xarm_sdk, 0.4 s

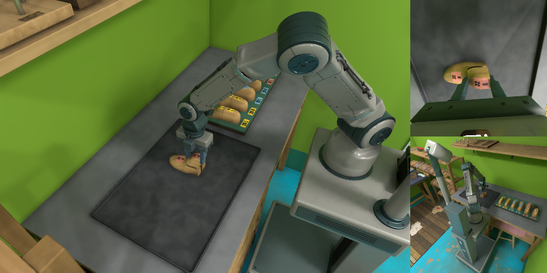R 513 176 69, 0 0 -100, -100 3 0, 47. Base. Camera 202 727 802, 31 -63 -71, -90 -44 0
arm.set_servo_cartesian([513.0, 176.0, 69.4, 179.7, 0.2, -92.0])
arm.set_gripper_position(363)
base.move(0.0, 0.0, 0.0)

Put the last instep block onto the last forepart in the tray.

arm.set_servo_cartesian([514.2, 175.8, 59.5, 180.2, 0.4, -92.0])
arm.set_gripper_position(345)
base.move(0.2, 0.0, 0.0)
